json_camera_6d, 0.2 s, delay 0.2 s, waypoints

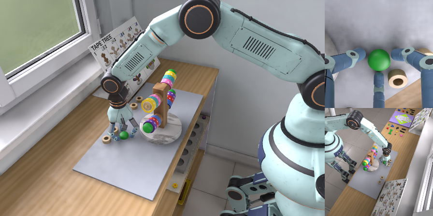R -153 101 959, 2 77 63, -98 -12 18, 45, tips 0 -32 146, 26 15 146, -26 15 146. Base. Camera 708, -1 -78 -63
{"arm": {"position": [-0.153, 0.101, 0.959], "rotation": [-0.214, 0.622, -0.753, -0.977, -0.120, 0.178], "gripper": 0.045, "thumb": [0.000, -0.032, 0.146], "index": [0.026, 0.015, 0.146], "middle": [-0.026, 0.015, 0.146]}, "base": [0.000, 0.000, 0.000]}

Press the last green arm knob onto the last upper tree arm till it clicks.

{"arm": {"position": [-0.153, 0.104, 0.961], "rotation": [-0.205, 0.618, -0.759, -0.979, -0.122, 0.164], "gripper": 0.048, "thumb": [0.000, -0.029, 0.147], "index": [0.024, 0.014, 0.147], "middle": [-0.026, 0.015, 0.147]}, "base": [0.000, 0.000, 0.001]}
